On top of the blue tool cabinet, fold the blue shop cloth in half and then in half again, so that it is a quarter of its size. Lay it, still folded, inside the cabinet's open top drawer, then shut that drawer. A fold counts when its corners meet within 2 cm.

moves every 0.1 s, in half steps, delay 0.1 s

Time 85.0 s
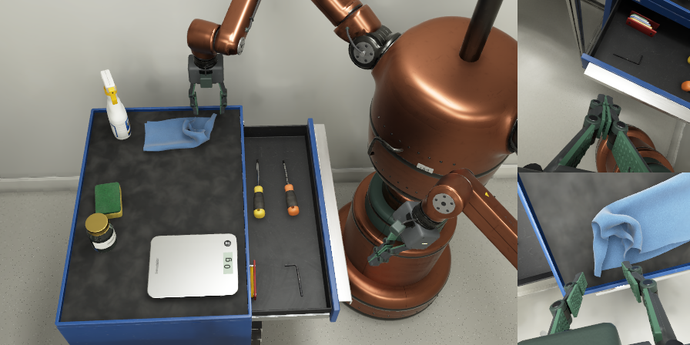C554 R470801530500600500400500495065e521712601 L579800407458590490477500597000e679774373

hold
R498500491500500498487
R493500482501500496473
R491502476501500494500
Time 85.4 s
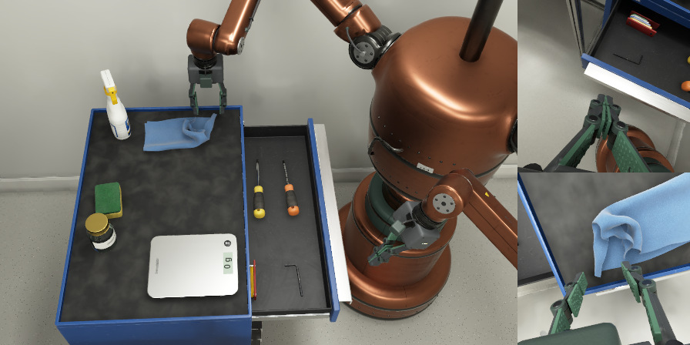C554 R470801529500600500400500495061e520712601 L579800407458590490477500597000e679774373

R491502476501500494468
R493502476
R493500476501500496472
R490502478499500496500
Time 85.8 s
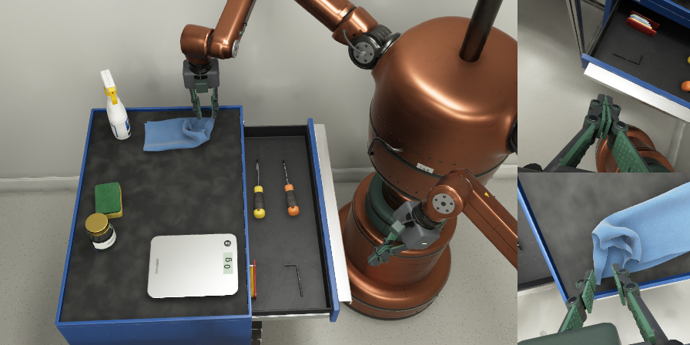C554 R468801525504600500400504495027e514724601 L579800407458590490477500597000e679774373

R488506479499500496488
R483510484501500496500
R480514488
R475518493
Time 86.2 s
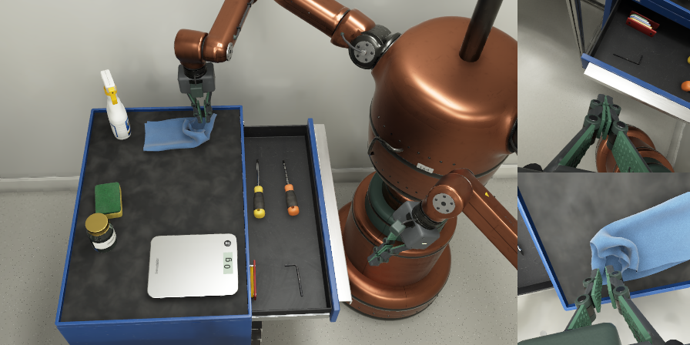C554 R466802522506600500400506495010e508736599 L579800407458590490477500597000e679774373

R474522497
R476524499
R482528500500500502503
R488528500500500502503
